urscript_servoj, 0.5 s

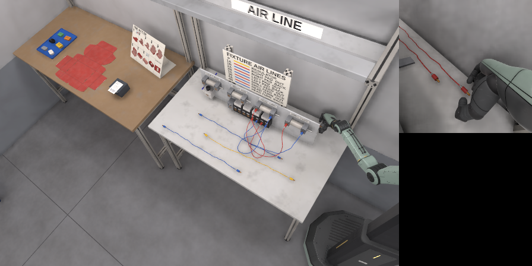R joints -43 18 74 -6 -52 40, 549 463 32, -7 33 -94, 98 20 -1, 28, tips 22 23 129, 22 89 131, 8 53 89, -13 48 79. Torso joints 805. Base. Camera -670 526 1925, 40 32 -86, 41 -90 -15
servoj([-0.7511, 0.3172, 1.2949, -0.1026, -0.9023, 0.7013])
rq_move(192)
set_thumb([0.022, 0.023, 0.129])
set_index([0.022, 0.089, 0.131])
set_middle([0.008, 0.053, 0.089])
set_ring([-0.013, 0.048, 0.079])
set_torso([0.805])
set_base([0.000, 0.000, 0.0000])

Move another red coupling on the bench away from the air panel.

servoj([-0.7551, 0.3233, 1.2520, -0.1138, -0.8620, 0.7151])
set_thumb([0.022, 0.024, 0.129])
set_middle([0.008, 0.052, 0.089])
set_base([0.000, 0.000, -0.0005])
